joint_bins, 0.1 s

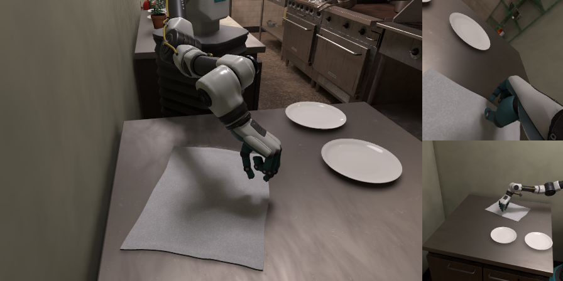R joints 40 40 54 50 -67 -47, 556 -563 57, 5 -13 -99, 95 33 1, 9, tips 16 29 123, 16 63 124, 6 44 73, -10 40 65, -21 39 59. Torso joints 431. Camera 766 -1051 487, -48 69 -54, 82 58 0

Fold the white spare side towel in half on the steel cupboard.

137 127 113 127 130 118 0 128 126 129 128 130 129 128 128 128 128 128 128 128 128 128 128
